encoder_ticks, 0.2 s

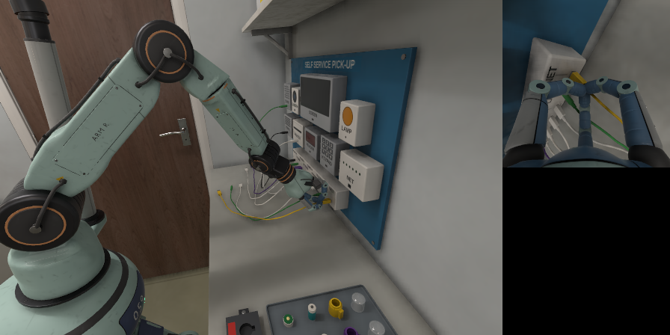R joints -18 34 106 61 -18 135, 607 146 109, 67 -3 -74, -74 4 -67, 0, tips 0 -9 130, 7 2 134, -8 2 134. Torso joints 255. Base. Camera 320 -439 539, 12 90 -42, 98 -17 -9
1842,2435,3253,2738,1842,3579,0,0,-9,130,7,2,134,-8,2,134,255,0,0,2048

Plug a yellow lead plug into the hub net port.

1845,2440,3240,2746,1845,3568,6,0,-1,124,-15,-9,115,15,-8,115,255,0,0,2048
